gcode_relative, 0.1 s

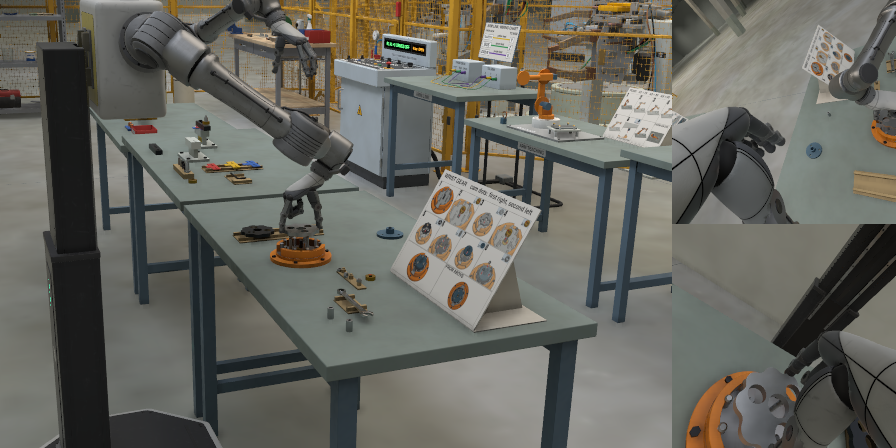R 469 -139 89, 0 -6 -100, -100 8 0, 63, tips 10 -4 134, 17 103 136, 7 48 68, -12 46 60. L 568 211 467, 0 0 -100, -64 77 0, 104, tips 9 10 133, 25 -112 135, 6 -113 135, -11 -113 131. Base. Camera -314 -2210 743, 38 88 -28, 92 -39 2

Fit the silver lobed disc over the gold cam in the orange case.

T1 G91 G1 X0.1 Y0.0 Z-8.4 A0.0 B0.0 C0.0 S47.7
